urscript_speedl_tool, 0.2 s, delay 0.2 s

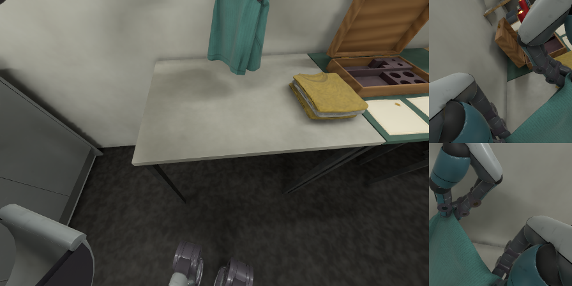R 128 93 547, 6 100 4, 41 -6 91, 0, tips 23 48 154, 29 70 154, 6 66 155. L 37 90 668, 5 100 4, -91 6 -42, 0, tips 20 -45 153, 29 -63 155, 6 -61 153. Base. Head 17 57. Camera 410, 0 84 55, 100 0 0

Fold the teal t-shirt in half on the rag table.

speedl(in_tool([-0.079, 0.067, -0.001, -0.03, 0.04, -0.35]), a=5) # right
rq_move(255) # right
set_thumb([0.000, 0.000, 0.000]) # right
set_index([0.000, 0.000, 0.000]) # right
set_middle([0.000, 0.000, 0.000]) # right
speedl(in_tool([0.033, -0.052, -0.004, 0.03, -0.02, -0.32]), a=5) # left
rq_move(255) # left
set_thumb([0.000, 0.000, 0.000]) # left
set_index([0.000, 0.000, 0.000]) # left
set_middle([0.000, 0.000, 0.000]) # left
set_base([0.000, 0.000, 0.00])
set_head([0.00, 0.00])
